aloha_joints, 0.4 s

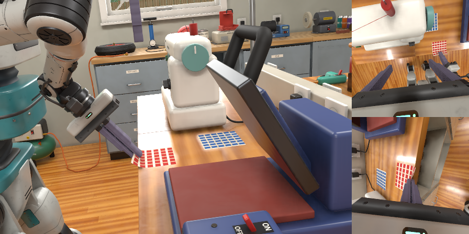R joints 98 32 -130 142 -150 82 34, 391 -141 16, 62 0 -79, -79 0 -62, 2. L joints 123 24 -96 89 -60 98 -114, 432 88 287, 0 0 -100, 0 -100 0, 128. Torso joints 372. Camera 433 -945 348, 8 95 -29, 99 -11 -9
[2.146, 0.425, -1.670, 1.562, -1.047, 1.715, -1.992, 1.00, 1.716, 0.557, -2.263, 2.476, -2.612, 1.431, 0.596, 0.01, 0.372]

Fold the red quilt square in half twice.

[2.146, 0.426, -1.670, 1.562, -1.047, 1.715, -1.992, 1.00, 1.795, 0.594, -2.212, 2.449, -2.442, 1.340, 0.496, 0.00, 0.372]
